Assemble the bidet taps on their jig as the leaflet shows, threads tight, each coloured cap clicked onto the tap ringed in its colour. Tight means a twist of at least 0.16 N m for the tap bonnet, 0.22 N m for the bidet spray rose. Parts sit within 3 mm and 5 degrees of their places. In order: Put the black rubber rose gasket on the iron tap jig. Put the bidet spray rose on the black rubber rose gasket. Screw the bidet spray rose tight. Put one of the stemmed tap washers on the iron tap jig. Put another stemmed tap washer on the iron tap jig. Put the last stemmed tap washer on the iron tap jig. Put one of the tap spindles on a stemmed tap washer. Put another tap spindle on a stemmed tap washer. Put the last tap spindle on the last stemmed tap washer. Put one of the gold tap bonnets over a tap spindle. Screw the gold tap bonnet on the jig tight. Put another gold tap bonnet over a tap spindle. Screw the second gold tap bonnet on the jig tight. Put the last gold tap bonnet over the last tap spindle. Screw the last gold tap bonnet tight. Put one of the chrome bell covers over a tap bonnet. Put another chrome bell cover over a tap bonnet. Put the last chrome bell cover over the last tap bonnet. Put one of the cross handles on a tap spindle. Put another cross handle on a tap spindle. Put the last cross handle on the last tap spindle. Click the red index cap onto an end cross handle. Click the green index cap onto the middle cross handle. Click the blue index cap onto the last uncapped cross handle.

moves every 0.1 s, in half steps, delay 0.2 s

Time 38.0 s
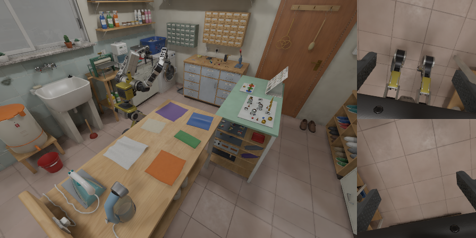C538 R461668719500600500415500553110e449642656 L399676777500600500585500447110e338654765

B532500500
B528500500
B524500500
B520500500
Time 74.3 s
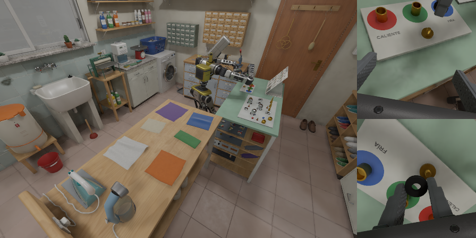C538 R726716720500600499458501591031e701676655 L717711755534563430410500456110e627670809

R500536506
R499534502502500500500
R500526500
R500514498
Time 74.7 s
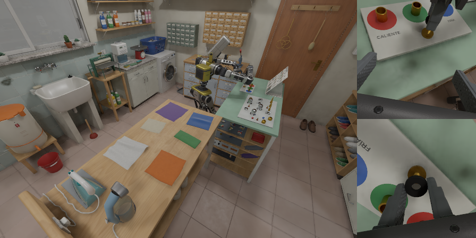C538 R726722723500600500456500590031e701678657 L717711755534563430410500456110e627670809

hold
R500500500
hold
R500502500
R500508500
R500514500
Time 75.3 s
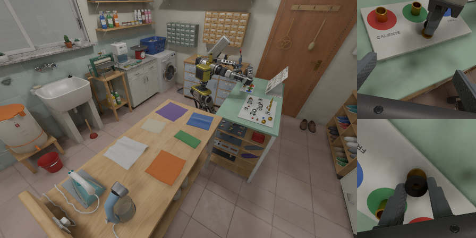C538 R726725723500600500456500590031e700679656 L717711755534563430410500456110e627670809

R500516500
R500516502
R502516501
R502516500
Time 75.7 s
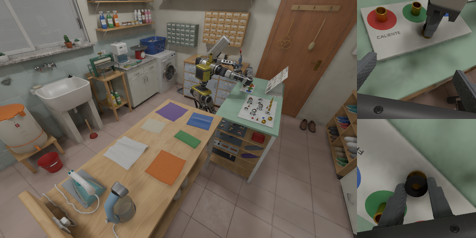C538 R726728723500600500456500590031e700681656 L717711755534563430410500456110e627670809

hold
hold
R500502500500500500515
hold
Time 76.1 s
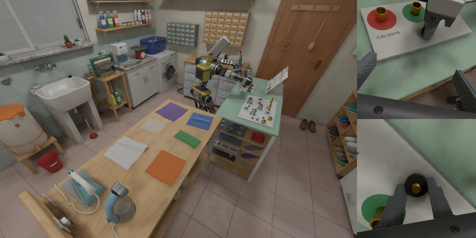C538 R726730723500600500456500590031e700681656 L716711755534563430410500456110e627670809

hold
hold
R500500500
hold
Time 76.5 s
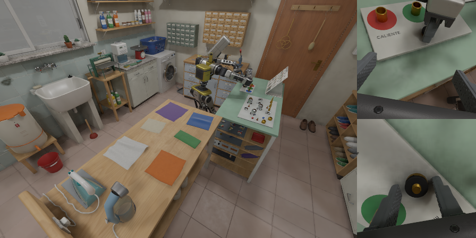C538 R726730723500600500456500590046e700681656 L717711755534563430410500456110e627670809

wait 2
R500488500
R500474500500500500505
R500456500
R499442496
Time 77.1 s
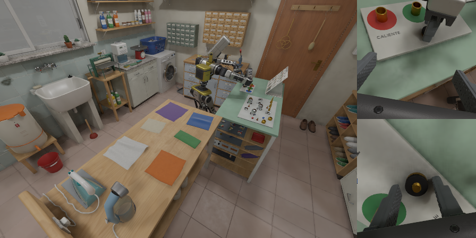C538 R726728723500600500456500590051e700680656 L717711755534563430410500456110e627670809

R495434481500504500500
R488438460500510500500
R480458435500518500500
R476480419500524500500
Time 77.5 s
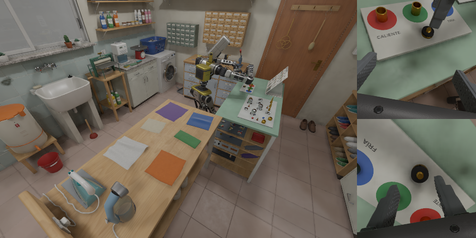C538 R725714719500600500459500591051e700675653 L717711755534563430410500456110e627670809

R474494414499526502500
R472498414499524502500
R470498415500524500500
R470500415500524500500
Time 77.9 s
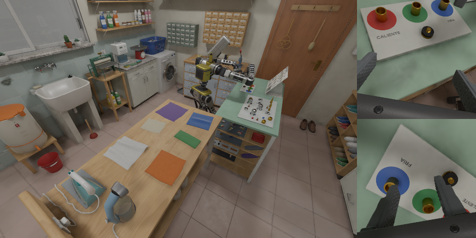C538 R720711700500600500476500597051e693672635 L717711755534563430410500456110e627670809

R471500417500524502500
R473498416500524502500
R474500414498524500500
R474502412498524500504
